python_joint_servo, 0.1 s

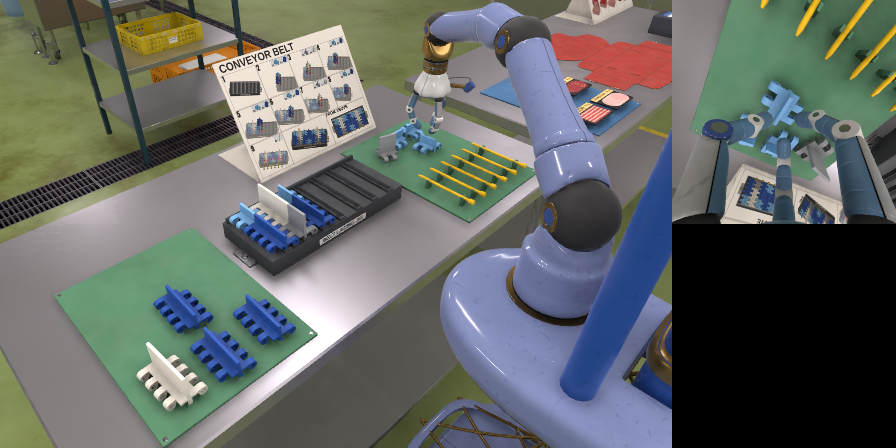R joints 37 56 14 54 -12 71 -118, 586 -317 74, 0 0 -100, -5 100 0, 31, tips 0 -24 146, 20 12 146, -21 11 146. Torso joints 530. Base. Camera -137 717 725, 56 -54 -62, -69 -72 0
arm.servo_j([0.651, 0.970, 0.237, 0.945, -0.203, 1.245, -2.066])
arm.gripper.move(0.031)
arm.move_thumb(0.000, -0.024, 0.146)
arm.move_index(0.020, 0.012, 0.146)
arm.move_middle(-0.021, 0.011, 0.146)
torso.move(0.530)
base.move(0.000, 0.000, 0.000)

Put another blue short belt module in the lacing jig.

arm.servo_j([0.650, 0.978, 0.234, 0.969, -0.207, 1.210, -2.061])
